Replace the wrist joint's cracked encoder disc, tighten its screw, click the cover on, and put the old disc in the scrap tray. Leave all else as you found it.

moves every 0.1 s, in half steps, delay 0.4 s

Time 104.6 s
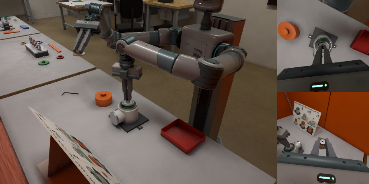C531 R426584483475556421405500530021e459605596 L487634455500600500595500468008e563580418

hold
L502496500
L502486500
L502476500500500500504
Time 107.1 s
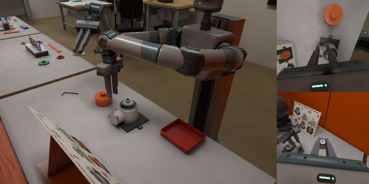C531 R426584483475556421405500530021e459604596 L468630457501600500552500585030e549574432

L484506502500452500500
L484506502500452500500
L484504502500454502500
L488504502500462502500
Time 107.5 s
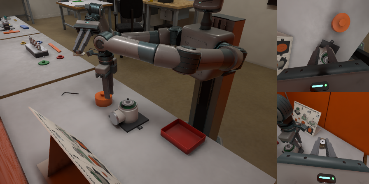C531 R426584483475556421405500530021e459604596 L464631457500600501527499596030e546574436

L492502500498472502500
hold
hold
L502498502500498500500
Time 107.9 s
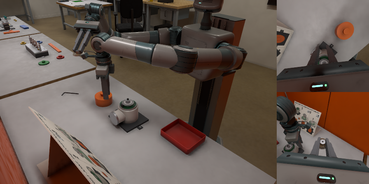C531 R426584483475556421405500530021e459604596 L461632458500600501502499600030e544575438

hold
hold
hold
hold
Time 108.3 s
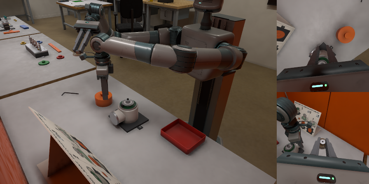C531 R426584483475556421405500530021e459604596 L460633458499600500492500600030e543575439

hold
L504498500
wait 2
B503497496
B510488484
B519476469
B528466456
L492502510 B533459447
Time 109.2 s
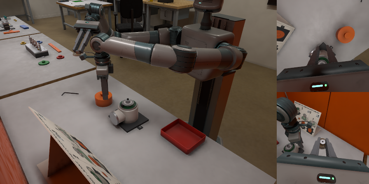C531 R426584483475556421405500530021e459604596 L460633458499600500492500600030e543575439

B534457445
B531460450
B525468459
B516480472
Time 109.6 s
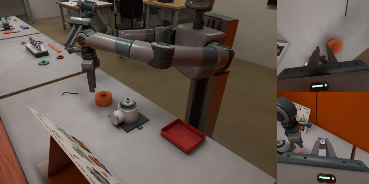C531 R405584508466556424408500540021e451605613 L436633479499600501503499600030e522575450

hold
hold
hold
hold
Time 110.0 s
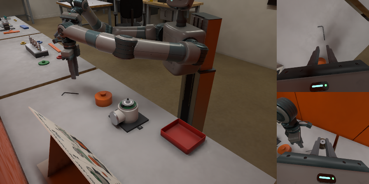C531 R380585546457555429415501552021e441604645 L407633514500600500517500599030e487574472

hold
hold
hold
hold
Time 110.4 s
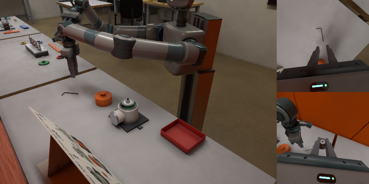C531 R381584546456556430415499553021e440604649 L407632513499600501517500598030e483574475

hold
hold
hold
L502500500500500500503
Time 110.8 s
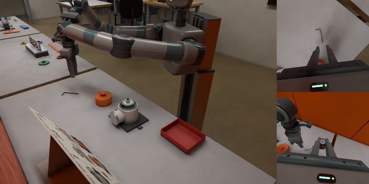C531 R380584548456556429415500553021e440605649 L406633515500600500518500598030e482575476

L502514500
L500532500500500500494
L496566500500498500500
L492596500
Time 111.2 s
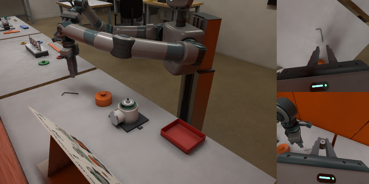C531 R380584548456556430415500553021e440604649 L406633515500600500518500598030e482575476

L490614502500498500500
L492614502
L496602500
L500586500500500500495
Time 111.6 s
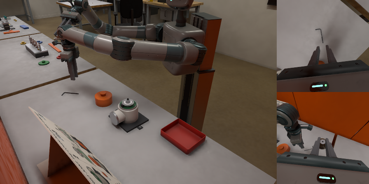C531 R380584548456556430415500553021e440604649 L406639515500600500517500599027e482577475

L502564500
L502542500
L502522500
hold
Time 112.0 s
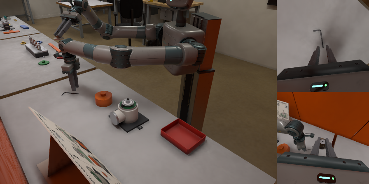C531 R380584548456556430415500553021e440604649 L404657515500600500516500599027e480587475

hold
hold
L504500500500500500478
hold
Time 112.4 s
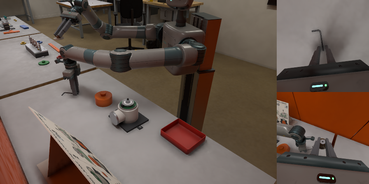C531 R380584548456556430415500553021e440604649 L404664515500600500516500599022e480592475

hold
hold
L502494498
L502484498
L502466500
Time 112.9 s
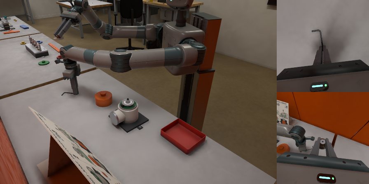C531 R380584548456556430415500553021e440604649 L404664515500600500516500599004e480592475

L504446500
L504438500
L504444500
L504460500
hold
